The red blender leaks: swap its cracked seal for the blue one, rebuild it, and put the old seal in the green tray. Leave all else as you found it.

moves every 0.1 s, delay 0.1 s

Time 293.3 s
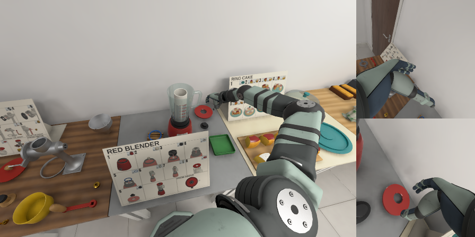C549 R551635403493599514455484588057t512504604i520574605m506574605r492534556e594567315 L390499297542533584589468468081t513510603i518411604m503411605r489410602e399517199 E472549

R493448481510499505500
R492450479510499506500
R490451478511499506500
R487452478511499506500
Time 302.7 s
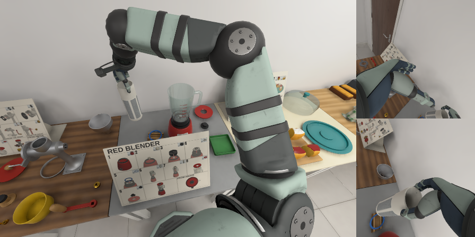C549 R444575359500600500437499577055t513505605i521572606m506573605r492536547e523521313 L390499297542533585589468468081t513510603i518411604m503411605r489410602e400517199 E472549

R473543491500499501500
R475544492500499500500
R476545492500498500500e475528507
R477547493
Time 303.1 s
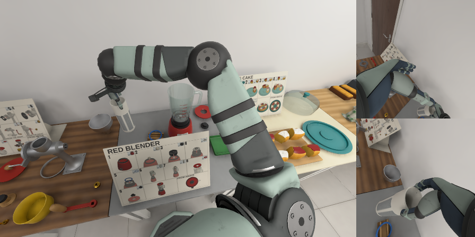C549 R432594356500600500435500576055t513505605i521572606m506573605r492536547e512531315 L390499297542533585589468468081t513510603i518411604m503411605r489410602e400517199 E472549

R480548494500499501500
R483548494
R486548495500499501500
R492545497
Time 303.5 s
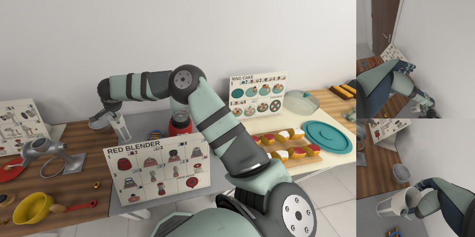C549 R424615353499600500434499575055t513505605i521572606m506573605r492536547e504543317 L390499297542533585589468468081t513510603i518411604m503411605r489410602e400517199 E472549

R497540498
R501528499
R501517499
R502507499
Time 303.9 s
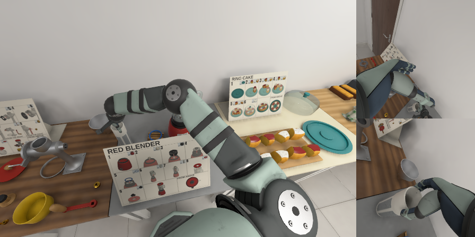C549 R422628353498600500434499575055t513505605i521572606m506573605r492536547e501551318 L390499297542533584589468468081t513510603i518411604m503411605r489410602e400517199 E472549

hold
hold
hold
Rt501512500i499495500m500494499
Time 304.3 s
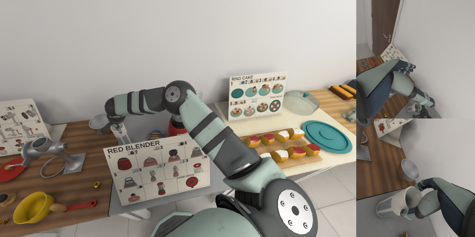C549 R422628353498600500434499575055t513505604i521572606m506573605r492536547e501551318 L390499297542533585589468468081t513510603i518411604m503411605r489410602e400517199 E472549

Rt500504500i500498500m500498500
R503502500t499500500i500501500m500501500
Rt500499500
Ri500501500m500501500
Rt500499500i500501500m500501500
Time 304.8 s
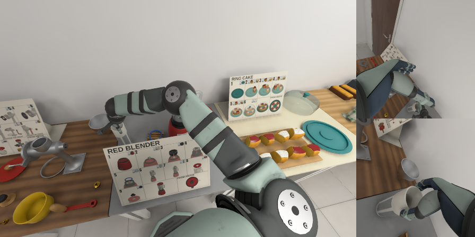C549 R422629353499600500434499575058t513503604i521574605m506575605r492536547e501551318 L390499297542533585589468468081t513510603i518411604m503411605r489410602e400517199 E472549

Rt500497500i500503500m500503500
Rt499493500i500507500m500506500r500499502
Rt499493500i499508500m500508500r500498505
Ri499506500r500498505
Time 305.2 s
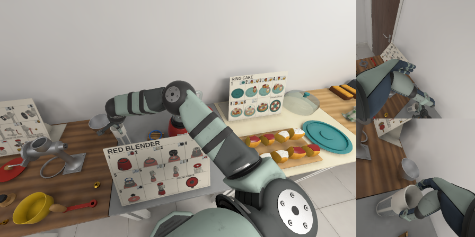C549 R422629353499600500434499575068t513498604i521579606m506579605r492535548e501551318 L390499297542533585589468468081t513510603i518411604m503411605r489410602e400517199 E472549

Rr500499505
Rr500500504
R502498499
R502489499
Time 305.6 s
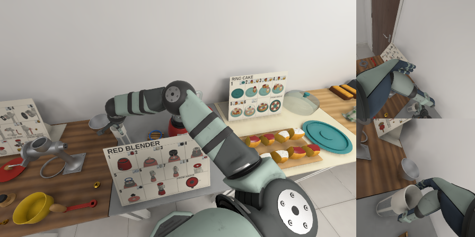C549 R422629353499600500434499575076t512495604i520583606m506583605r492534554e501551318 L390499297542533585589468468081t513510603i518411604m503411605r489410602e400517199 E472549

R502480499
R502477499
R502480499
R501487500
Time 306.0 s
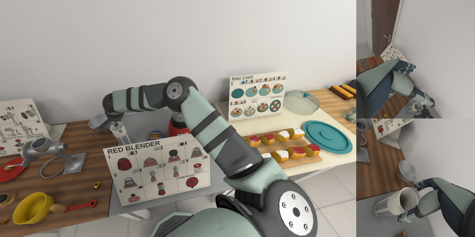C549 R422622353499600500434499575076t512495604i520583606m506583605r492534555e502546317 L390499297542533585589468468081t513510603i518411604m503411605r489410602e400517199 E472549

R501495500
hold
hold
hold
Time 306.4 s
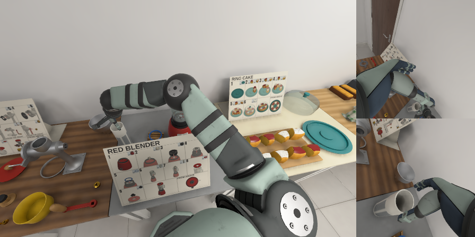C549 R422620353499600500434499575076t512495604i520583606m506583605r492534555e502545317 L390499297542533585589468468081t513510603i518411604m503411605r489410602e400517199 E472549

hold
R503499499
hold
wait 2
R504498499504501503500t500504500i500497500m500497500
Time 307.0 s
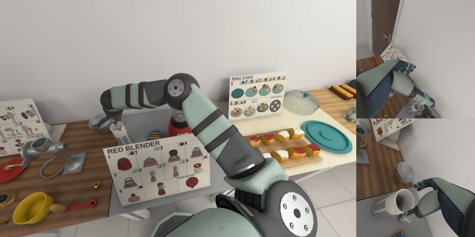C549 R423620353499600500434499575076t512495604i520583606m506583605r492534555e502545317 L390499297542533585589468468081t513510603i518411604m503411605r489410602e400517199 E472549

R508496499507502506500t500507500i500494500m500493500e512498508
R515492500510503508500t500510500i500491500m500490500
R523489500513504510500t500511500i500490500m500489500
R529485500514504511500t500511500i500489500m500489500
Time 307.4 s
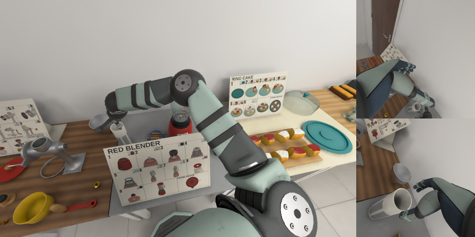C549 R426618353490599512437484576059t513503605i520575606m506575605r492534555e510542320 L390499297542533584589468468081t513510603i518411604m503411605r489410602e400517199 E472549

R535482500513505510500t500511500i500490500m500489500
R541478501513506509500t500511500i500490500m500489500
R544476502513506509500t500510500i500489500m500489500
R546476503512506508500t500510500i500489500m500489500e532486503
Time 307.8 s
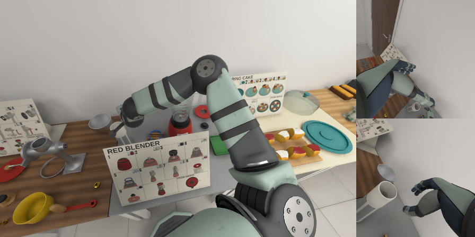C549 R441609354477592533447460575033t513516605i520562606m506562605r492534555e523534322 L390499297542533584589468468081t513510603i518411604m503411605r489410602e400517199 E472549

R548476503510506506500t500510500i500489500m500489500e532487501
R548475503508507504500t500510500m500494500e531486498
R548475504506507503500t500504500i500494500m500495500
R548475504504506502500t500504500
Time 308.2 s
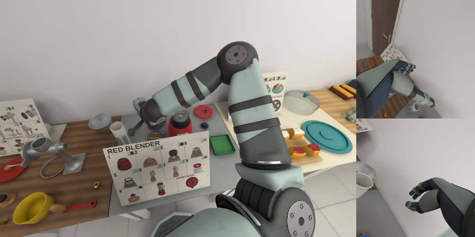C549 R460598356473584547458446573010t513528605i520551606m506550606r492534555e537528322 L390499297542533584589468468081t513510603i518411604m503411605r489410602e400517199 E472549

R548475504503506501500t500506498i499495498m499496498
R548476504501507500500t500502500i500499500m500499500
R548477504499507499500
R548477504498507499500
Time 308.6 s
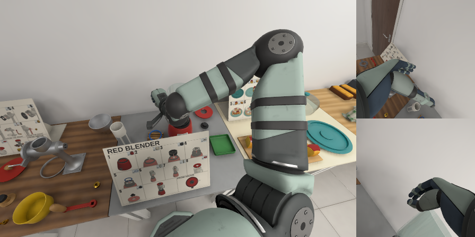C549 R481588359477582552465443575003t513532604i520547605m505547605r492534555e556523317 L390499297542533584589468468081t513510603i518411604m503411605r489410602e400517199 E472549

R549476505496507498500e556505486
R549477505493507497500
R549479506491507497500
R547482505488507496500
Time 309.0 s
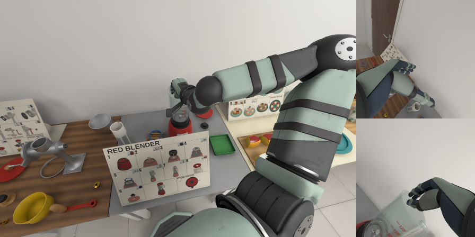C549 R501579361484587547472450582005t513531605i520548606m506548606r492534555e579527310 L390499297542533584589468468081t513510603i518411604m503411605r489410602e400517199 E472549

R543485505485507496500
R535490505484506496500
R527496504484505496500
R517502502487504496500
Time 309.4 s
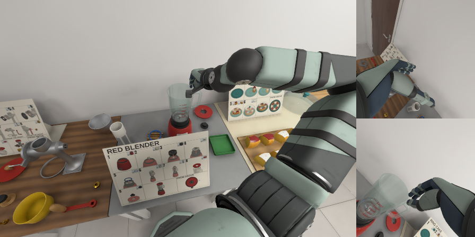C549 R518574363492596529477471593005t513531605i520548606m506548606r492534555e589531305 L390499297542533584589468468081t513510603i518411604m503411605r489410602e399517199 E472549

R508505501490503497500
R503504500
hold
hold
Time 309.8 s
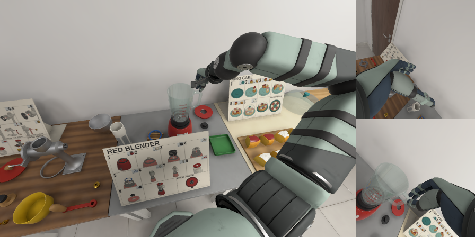C549 R522576363497599517480483596005t513531605i520548606m506548606r492534555e588530305 L390500297542533584589468468081t513510603i518411604m503411605r489410602e400517199 E472549

hold
hold
hold
hold
R499500499
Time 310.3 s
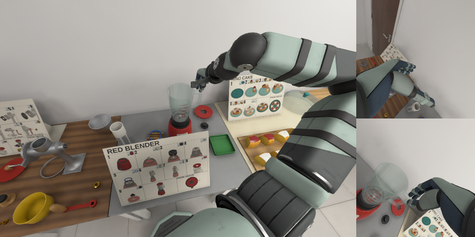C549 R522576363497598517480482596005t513531605i520548606m506548606r492534555e588530305 L390499297542533584589468468081t513510603i518411604m503411605r489410602e399517199 E472549

R499500499
hold
hold
R501512499
